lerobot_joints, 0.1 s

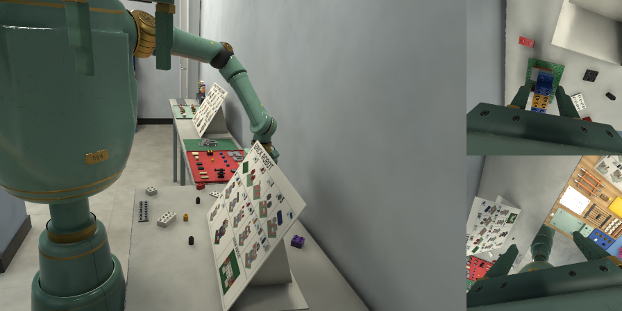R joints 126 30 -105 90 -99 114 -160, 451 -147 528, 0 0 -100, 0 -100 0, 110. L joints 52 80 -96 90 95 -52 -16, 298 522 84, 0 0 -100, -70 -72 0, 48. Torso joints 475. Base. Camera 797 -432 567, -51 79 -34, 83 55 6
{"right_j1.pos": 125.8, "right_j2.pos": 30.2, "right_j3.pos": -104.9, "right_j4.pos": 90.4, "right_j5.pos": -98.7, "right_j6.pos": 113.9, "right_j7.pos": -160.4, "right_grip.pos": 100, "left_j1.pos": 52.2, "left_j2.pos": 79.6, "left_j3.pos": -95.9, "left_j4.pos": 89.5, "left_j5.pos": 94.9, "left_j6.pos": -52.5, "left_j7.pos": -16.3, "left_grip.pos": 43, "t1.pos": 475.3, "forward.pos": 0.0, "left.pos": 0.0, "turn_left.pos": 0.0}

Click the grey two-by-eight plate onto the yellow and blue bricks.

{"right_j1.pos": 125.8, "right_j2.pos": 30.4, "right_j3.pos": -104.9, "right_j4.pos": 90.5, "right_j5.pos": -98.7, "right_j6.pos": 113.8, "right_j7.pos": -160.4, "right_grip.pos": 100, "left_j1.pos": 53.5, "left_j2.pos": 82.2, "left_j3.pos": -94.9, "left_j4.pos": 93.2, "left_j5.pos": 95.0, "left_j6.pos": -55.3, "left_j7.pos": -14.5, "left_grip.pos": 43, "t1.pos": 475.3, "forward.pos": 0.2, "left.pos": 0.0, "turn_left.pos": 0.0}
